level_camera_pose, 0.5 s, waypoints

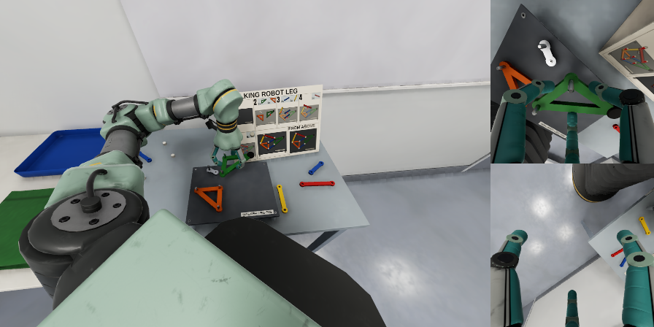R 449 233 60, 0 100 0, -39 0 92, 142, tips 0 -82 147, 71 41 147, -71 41 147. L -55 451 398, -1 100 0, 21 0 98, 61, tips 0 37 146, 33 -20 147, -33 -19 146. Base. Head 33 50. Camera 582, 0 76 65, 100 0 0
R612558265500600500461500592142t500500500i500500500m500500500 L486613349499600500521500598061t500500500i500500500m500500500 B500500500 E500500

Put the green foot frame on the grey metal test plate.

L499619336500600500517500599046t500494499i493504498m508504498
